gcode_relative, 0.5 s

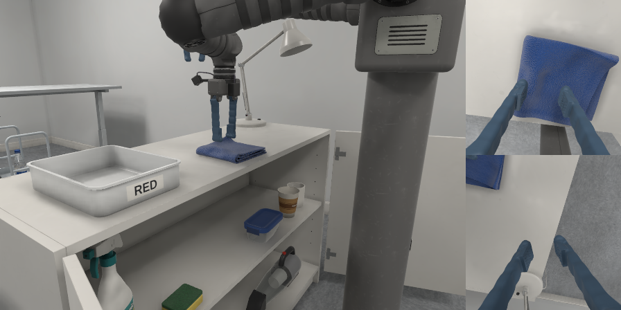R 654 -187 1076, 0 0 -100, 99 17 0, 34. L 451 22 847, 1 0 -100, -24 -97 0, 50. Camera 84 878 1035, 36 -90 -26, -93 -37 0

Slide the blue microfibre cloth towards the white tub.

T1 G91 G1 X0.0 Y0.1 Z0.0
T2 G91 G1 X-15.5 Y-38.0 Z19.7 A-0.1 B0.4 C0.0 S43.7
